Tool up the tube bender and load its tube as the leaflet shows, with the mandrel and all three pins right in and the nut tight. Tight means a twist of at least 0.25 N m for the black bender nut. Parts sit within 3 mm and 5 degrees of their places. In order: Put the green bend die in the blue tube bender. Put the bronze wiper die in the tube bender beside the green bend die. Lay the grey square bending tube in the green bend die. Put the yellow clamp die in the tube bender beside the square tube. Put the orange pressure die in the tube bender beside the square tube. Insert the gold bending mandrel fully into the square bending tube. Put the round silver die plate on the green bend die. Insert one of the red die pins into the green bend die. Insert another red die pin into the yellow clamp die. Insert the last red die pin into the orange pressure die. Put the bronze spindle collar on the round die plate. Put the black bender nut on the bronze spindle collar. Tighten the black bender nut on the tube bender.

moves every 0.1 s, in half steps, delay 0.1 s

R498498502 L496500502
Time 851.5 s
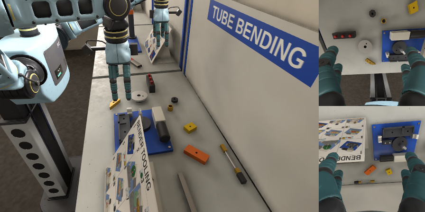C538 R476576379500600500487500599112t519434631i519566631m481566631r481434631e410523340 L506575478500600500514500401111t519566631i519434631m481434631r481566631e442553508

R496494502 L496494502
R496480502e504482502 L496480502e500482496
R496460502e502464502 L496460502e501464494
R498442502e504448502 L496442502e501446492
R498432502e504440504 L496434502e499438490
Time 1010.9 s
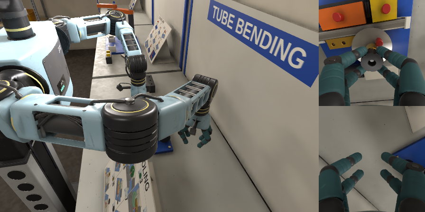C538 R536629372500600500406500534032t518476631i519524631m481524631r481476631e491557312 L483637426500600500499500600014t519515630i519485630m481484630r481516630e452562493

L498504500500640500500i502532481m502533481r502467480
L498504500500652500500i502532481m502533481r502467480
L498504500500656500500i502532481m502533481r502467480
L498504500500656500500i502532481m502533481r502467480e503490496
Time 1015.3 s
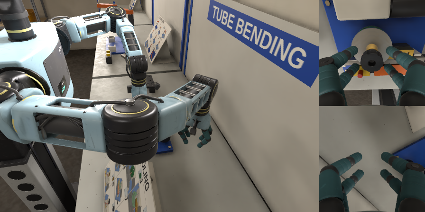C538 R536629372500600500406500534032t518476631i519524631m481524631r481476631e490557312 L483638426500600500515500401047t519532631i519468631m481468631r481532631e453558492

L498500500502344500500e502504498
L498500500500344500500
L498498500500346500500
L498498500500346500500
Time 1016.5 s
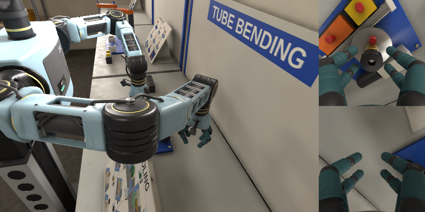C538 R536629372500600500406500534032t518476631i519524631m481524631r481476631e491557312 L483638426500600500538500592047t519532631i519468631m481468631r481532631e452562493

L498500500500418500500t500488500m500512500
Lt500488500i500513500m500513500r500488500
Lt500498499i500503499m500503499r500498499
Lt500492497i500512496m500512496r500489496
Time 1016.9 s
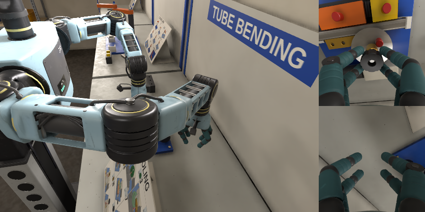C538 R536629372500600500406500534032t518476631i519524631m481524631r481476631e491557312 L483638426500600500494500600023t519520631i519480631m481480631r481520631e452563493

L498500500t500485494i500522490m500522490r500479491
Lt500483493i500526488m500525488r500475489
Lm500523489
Lm500522490r500478490
Lt499486495
hold
L496496499
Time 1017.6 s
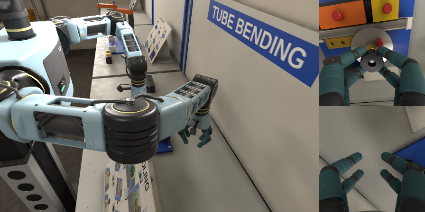C538 R536629372500600500406500534032t518476631i519524631m481524631r481476631e491557312 L483638426500600500493500600017t519516630i519483630m481484630r481517629e452563493

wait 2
Lt499485494i500525488m500523489r500476489
hold
Lt499483492i500529485m500527486r500473486
Lt499481491i500532482m500530483r500470483
L496496499500510500500t499480490i500533481m500531482r500469482
L496496499500550500500e502494500
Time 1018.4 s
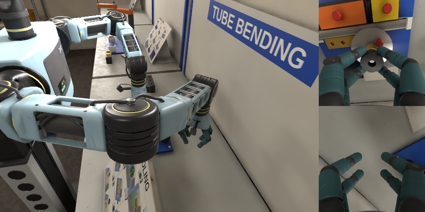C538 R536629372500600500406500534032t518476631i519524631m481524631r481476631e490557312 L483638426500600500493500600016t519516629i519483630m481485630r481516629e452563493

L496496499500596500500
L496496499500632500500
L496496499500648500500e503488496
L498496500500654500500
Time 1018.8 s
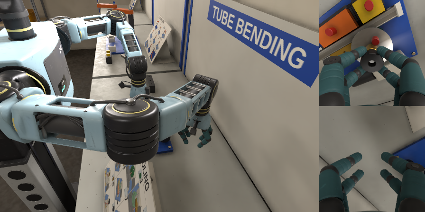C538 R536629372500600500406500534032t518476631i519524631m481524631r481476631e490557312 L483638426500600500540500592015t519515629i519483630m481485630r481516629e452562493

L498496500500654500500
L498496502500654500500
L498496502500654498500e503488496
L498496502500656498500
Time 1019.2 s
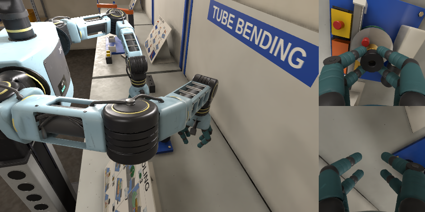C538 R536629372500600500406500534032t518476631i519524631m481524631r481476631e490557312 L483638426499600499590501543015t519515629i519484630m481485630r481516629e452561493

L498496500500656498500
L498496500500656500500
L498496500500654500500
L498496500500654500500
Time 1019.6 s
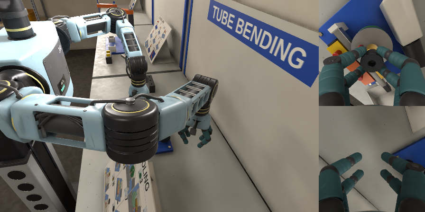C538 R536629372500600500406500535032t518476631i519524631m481524631r481476631e491557312 L483638426499600500588501453015t520515629i519484630m481485630r481516629e453560493

L498496500500654498500e503490496
L498496500500656498500t499481491i501533481m501530483r501469481
L498496500500656500500
L498496500500656500500
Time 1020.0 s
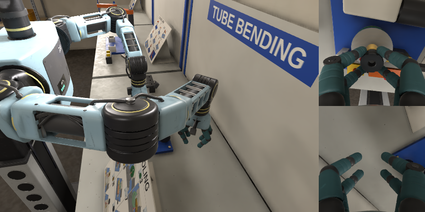C538 R536629372500600500406500534032t518476631i519524631m481524631r481476631e491557312 L483638426500600500525500403015t520515629i519484630m481485630r481516629e453559492

L498496500500656500500
L498496500498654500500
L498496500500654500500e500490500
L498496500500654500500
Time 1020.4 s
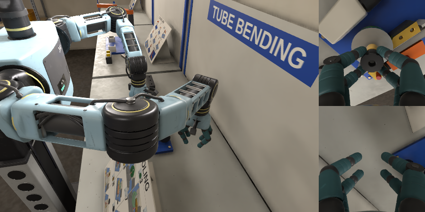C538 R536629372500600500406500534032t518476631i519524631m481524631r481476631e491557312 L483638426500600500445500416015t520515629i519484630m481485630r481516629e453558492

L498496500500656500500
L498496500500656500500
L496496499500656500500i501533480m501529483r501469481
L496496499500656500500i501533480m501529483r501469481e503492494
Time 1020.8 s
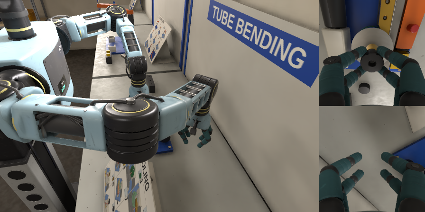C538 R536629372500600500406500534032t518476631i519524631m481524631r481476631e491557312 L483638426500600500404500473015t520515629i519484630m481485630r481516629e453557492

L496496499500654500500i501533480m501529483r501469481
L496496499500654500500i501533480m501530483r501469481
L496496499500644500500t499487494i501524488m501522489r501477488
L496494499500606500500t500496499i500507498m500507498r500493498
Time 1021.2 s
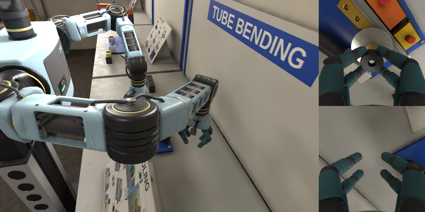C538 R536629372500600500406500535032t518476631i519524631m481524631r481476631e490557312 L483639426501600500421501561015t520515629i519483630m481485630r481516629e453556492

L496494499500550500500t500501500i500499500m500499500r500501500
L496494499500474500500t500503500i500497500m500497500r500503500
L496494499500412500500t499505500i500495500m500494500r500505500e503498494
L496496499500372500500t499515501i500487500m500485500r500514501
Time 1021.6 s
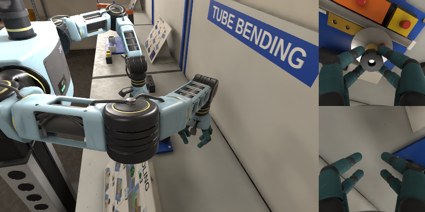C538 R536629372500600500406500534032t518476631i519524631m481524631r481476631e490557312 L483638426500600500438501578022t520518630i519480631m481481630r481519630e453556492

L498498500500354500500m500484500r500516501
L500500500500348500500t499509501i500492500m500490500r500510501
L500500500500346500500m500497500r500503500
L498500500500344500500e502504498
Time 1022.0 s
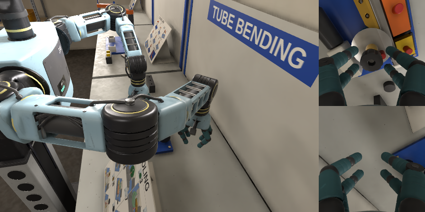C538 R536629372500600500406500535032t518476631i519524631m481524631r481476631e490557312 L483638426500600500403500524046t519531631i519469631m481467631r481532631e453556492

L498500500500344500500
L496498499500344500500
L498498500500346500500
L498498500500346500500e500504500
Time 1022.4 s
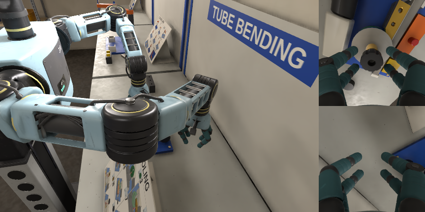C538 R536629372500600500406500535032t518476631i519524631m481524631r481476631e491557312 L483638426500600500417500444047t519532631i519468631m481468631r481532631e453557492

L498500500500346500500
L498500500500346500500
L498498500500346500500
L498498500500346500500e500502500
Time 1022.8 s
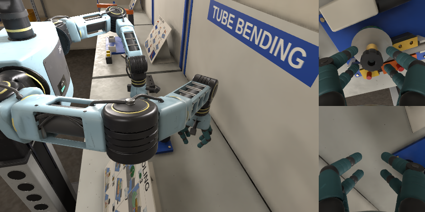C538 R536629372500600500406500534032t518476631i519524631m481524631r481476631e490557312 L483638426499600500495500400047t519532631i519468631m481468631r481532631e453558492

L498500500500344500500
L498500500500344500500
L498500500502344500500
L498498500502346500500
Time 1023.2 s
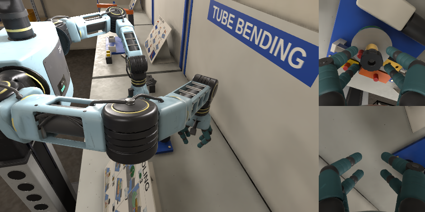C538 R536629372500600500406500535032t518476631i519524631m481524631r481476631e490557312 L483638426500600500570500429047t519532631i519468631m481468631r481532631e453559492

L498498500500346500500e500502500
L498498500500346500500
L496500499500346500500
L496500499500344500500
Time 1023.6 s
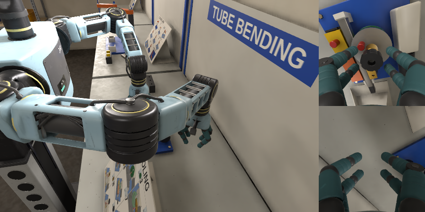C538 R536629372500600500406500535032t518476631i519524631m481524631r481476631e491557312 L483638426500600500600500503047t518532631i519468631m481468631r481532631e453560493

L498500500500344500500
L498500502500344500500e497508504
L498498502500346500500
L498498500500346500500
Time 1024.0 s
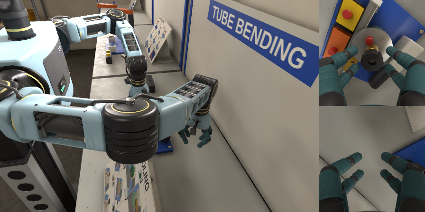C538 R536629372500600500406500534032t518476631i519524631m481524631r481476631e491557312 L483638426500600500565500576047t519532631i519468631m481468631r481532631e452561493

L498500500500356500500t500493500i500507500m500507500r500493500
L498502500500396500500t500488500i500512500m500512500r500488500e502506500
L498502500500440500500t500488500
Lt500489500i500511500m500511500r500489500
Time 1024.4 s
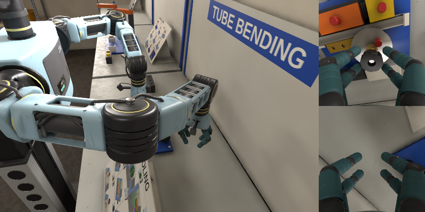C538 R536629372500600500406500534032t518476631i519524631m481524631r481476631e491557312 L483638426500600500500500600031t519524631i519476631m481475631r481524631e452562493

Lt500497499i500504499m500504499r500496499
Lt500489496i500517494m500517494r500484494
Lt500481491i500529486m500528486r500472486
Lt500484493i500525489m500525489r500475489
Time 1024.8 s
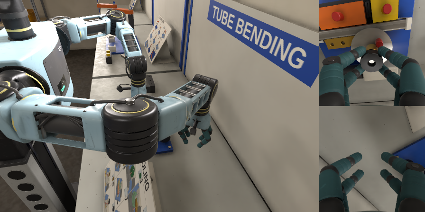C538 R536629372500600500406500534032t518476631i519524631m481524631r481476631e491557312 L483638426500600500493500600017t519517630i519483630m481482630r481517630e452562493

Li500522490m500522490r500478490
L498498500500510500500m500522490
L498498500500550500500
L498498500500594500500
L498498500500630500500e503490496
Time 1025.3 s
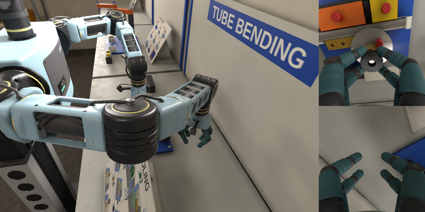C538 R536629372500600500406500534032t518476631i519524631m481524631r481476631e490557312 L483638426500600500496500600016t519516629i519484630m481483630r481517630e452562493

L498498500500648500500t499485494i500524488m500524489r500476489
L498498500500654500500t499483492i500527485m500527486r500473486
L498498500500654500500t499481491i500530483m500530484r500470484
L498498500500654500500t499480490i500531482m500531482r500468482
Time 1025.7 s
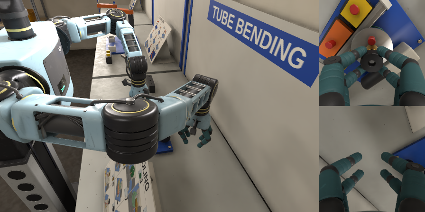C538 R536629372500600500406500535032t518476631i519524631m481524631r481476631e490557312 L483638426500600499566501575015t519516629i519484630m481484630r481516630e452561493

L498498500500654498500e503492496
L498498500500656498500r500469482
L498498500500656498500
L498498500500656500500
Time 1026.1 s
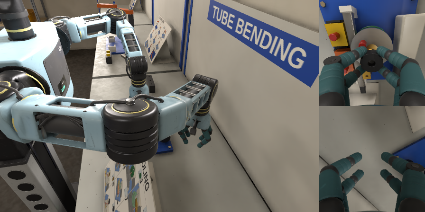C538 R536629372500600500406500534032t518476631i519524631m481524631r481476631e490557312 L483638426500600500599501513015t519515629i519484630m481484630r481516630e452560493

L498498500500656500500e505492493
L496498499500654500500
L496498499500654498500
L496498499500654498500
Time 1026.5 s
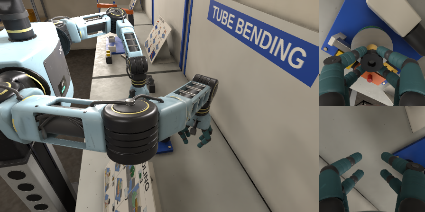C538 R536629372500600500406500535032t518476631i519524631m481524631r481476631e490557312 L483639426499600500569501428015t519515629i519484630m481484630r481516629e453559492

L496498499500656498500e503490496
L496498499500656500500
L498498500500656500500
L498498500500656500500
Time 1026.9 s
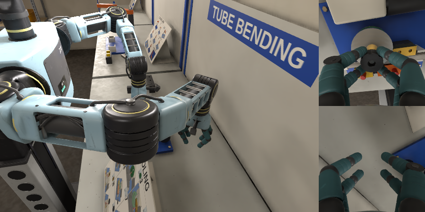C538 R536629372500600500406500535032t518476631i519524631m481524631r481476631e490557312 L483639426500600501494501400015t519515629i519484630m481484630r481516629e453558492

L498498500498656500500
L498498500498654500500e500490498
L498498500500654500500
L498498500500654500500
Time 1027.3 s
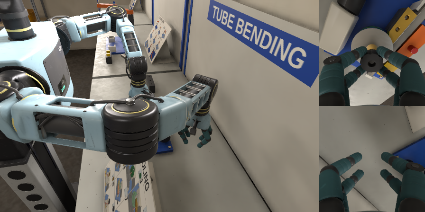C538 R536629372500600500406500534032t518476631i519524631m481524631r481476631e490557312 L483639426500600500429500429015t519515629i519484630m481484630r481516629e453557492

L498498500500656500500
L498498500500656500500
L498498500500656500500
L498498500500654500500e503494496
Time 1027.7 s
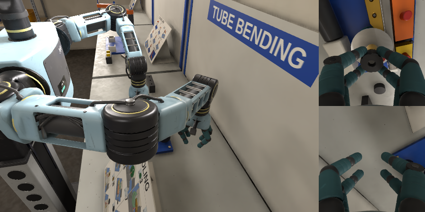C538 R536629372500600500406500534032t518476631i519524631m481524631r481476631e490557312 L483639426500600500401500515015t519515629i519484630m481484630r481516629e453556491

L498498500500644500500t499486495i501523489m501523489r501477489
L498496500500604500500t500496499i500507498m500507498r500493498
L498496500500550500500t500501500i500499500m500499500r500501500
L498496500500474500500t500503500i500497500m500497500r500503500
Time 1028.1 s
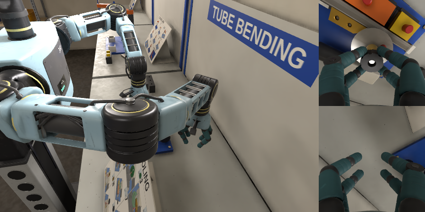C538 R536629372500600500406500534032t518476631i519524631m481524631r481476631e491557312 L483639426501600500439500579016t519516630i519484630m481483630r481517630e453556491

L498496500500414500500t500505500i500495500m500495500r500505500
L498496500500372500500t499514500i500486500m500486500r500513500
L498498500500354500500t499515500i500484500m500486500r500515500e500502502
L498500500500346500500t499509501i500490501m500491501r500510501
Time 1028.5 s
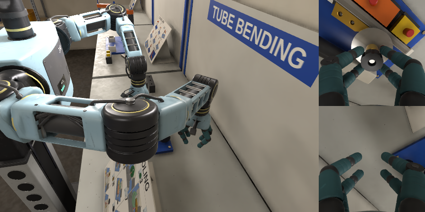C538 R536629372500600500406500535032t518476631i519524631m481524631r481476631e491557312 L483638426500600500426500568025t520521630i519479630m481479630r481521630e453556491

L498500502500346500500i500496501r500504501
L496500499500346500500
L496498501500346500500i500501500r500499500e500502498
L496500499500344500500
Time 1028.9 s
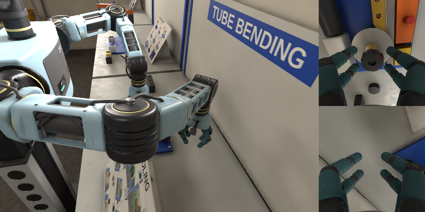C538 R536629372500600500406500535032t518476631i519524631m481524631r481476631e491557312 L483638426500600500401500483049t518532631i519467631m481468631r481533631e453557492

L498498500500344500500
L498498500500344500500
L498498500500346500500
L498500500500346498500e500502502
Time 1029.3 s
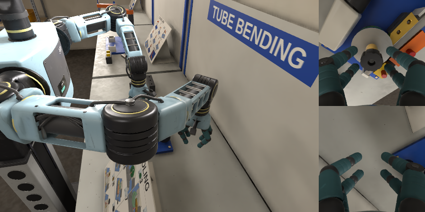C538 R536629372500600500406500534032t518476631i519524631m481524631r481476631e490557312 L483638426499600500446500416048t518532631i519468631m481468631r481532631e453557492

L498500500500346498500
L498500500500346500500
L498500500500346500500
L498498500500346500500
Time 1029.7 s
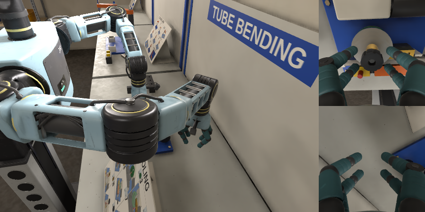C538 R536629372500600500406500535032t518476631i519524631m481524631r481476631e491557312 L483638426500600500526500403048t518532631i519468631m481468631r481532631e453558492

L498500500500344500500e500504500
L498500500500344500500
L498498500500344500500
L498498500500346500500
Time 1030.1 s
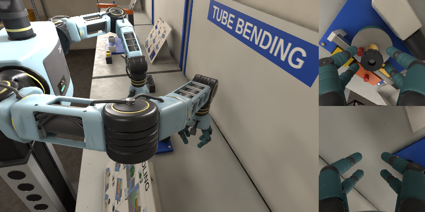C538 R536629372500600500406500535032t518476631i519524631m481524631r481476631e491557312 L483638426500600500583500445048t518532631i519468631m481468631r481532631e453559493

L498498500500346500500
L498500500500346500500e500506500
L498500500500346500500
L498500500500346502500
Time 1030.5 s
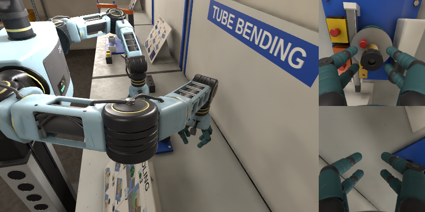C538 R536629372500600500406500534032t518476631i519524631m481524631r481476631e491557312 L483638426500600500594500534048t518532631i519468631m481468631r481532631e452560493

L498498500500344502500
L498500500500344500500e500508502
L498500500500356500500t500493500i500507500m500507500r500493500
L498500500500396500500t500488500i500512500m500512500r500488500
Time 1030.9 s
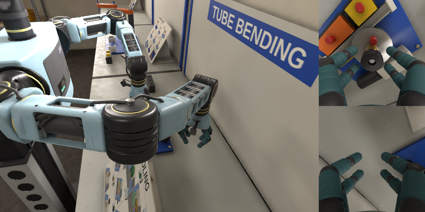C538 R536629372500600500406500534032t518476631i519524631m481524631r481476631e490557312 L483638426500600500539500592048t518532631i519468631m481468631r481532631e452562493

L496502499500440500500t500488500i500512500m500512500r500488500
Lt500488500i500512500m500513500r500488500
Lt500496499i500506498m500507498r500494498
Lt500490496i500517493m500517493r500483493
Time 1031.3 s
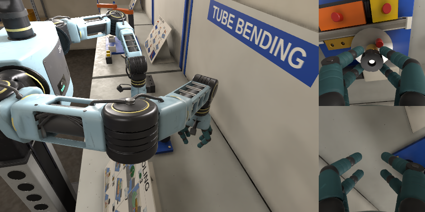C538 R536629372500600500406500535032t518476631i519524631m481524631r481476631e491557312 L483639426500600500494500600023t518519631i519480631m481480631r481520631e452562493

Lt500482491i500529485m500530484r500471485
L498498500t500478489i500533481m500535480r500466481
Lm500533481
L498496500500512500500i500531482r500467481
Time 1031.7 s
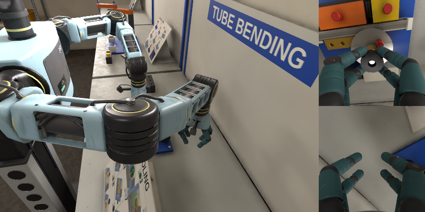C538 R536629372500600500406500534032t518476631i519524631m481524631r481476631e491557312 L483639426500600500493500600014t519515629i519484630m481484630r481517630e452563493

L498496500500550500500t499481491
L498496500500596500500e502492498
L498496500500630500500
L498496500500646500500
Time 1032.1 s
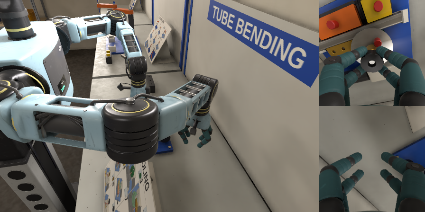C538 R536629372500600500406500535032t518476631i519524631m481524631r481476631e491557312 L483639426500600500522500598014t519515629i519484630m481484630r481517630e452562493

L498496500500652500500e503488496
L498496500500654500500
L498498500500656500500
L498498500500656500500
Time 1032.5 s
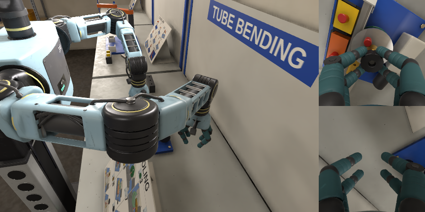C538 R536629372500600500406500534032t518476631i519524631m481524631r481476631e491557312 L483639426500600500585501552014t519515629i519484630m481484630r481517630e452561493

L498498500500656500500
L498496500500654498500e503490496
L498496500500654498500
L498496500500656498500
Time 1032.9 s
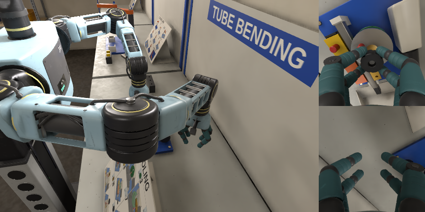C538 R536629372500600500406500534032t518476631i519524631m481524631r481476631e491557312 L483639426499600500596500472014t519515629i519484630m481484630r481517630e453560493

L498496500500656500500
L496498499500656500500e503490496
L496498499500654500500
L496496499500654500500
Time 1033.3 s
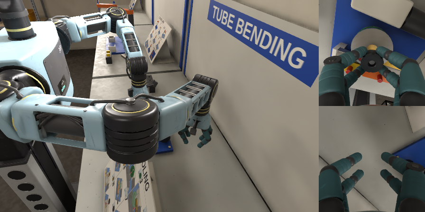C538 R536629372500600500406500534032t518476631i519524631m481524631r481476631e490557312 L483639426499600500553500415014t519515629i519484630m481484630r481517630e453559492

L496496499500656500500
L496496499500656498500
L496498499500656498500e503492496
L496498499500654500500t499482492i501531482m501532481r501466480
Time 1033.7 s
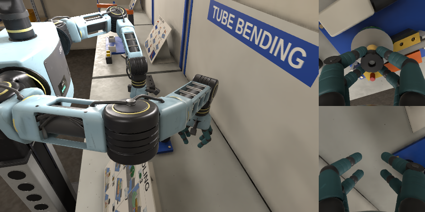C538 R536629372500600500406500534032t518476631i519524631m481524631r481476631e490557312 L483639426500600501464500407014t519515629i519484630m481484630r481517630e453558492

L496498499500654500500
L496498499500654500500
L496496499500656500500
L496496501500656500500e500492498
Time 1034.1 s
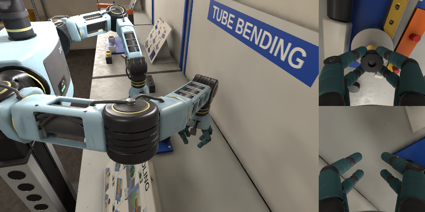C538 R536629372500600500406500535032t518476631i519524631m481524631r481476631e490557312 L483639426500600501407501463014t519514629i519484630m481484630r481517630e454557491

L496498501500656500500
L498498502500656500500
L498496502500654500500
L498496502500644500500t499487495i501523489m501524488r501475488
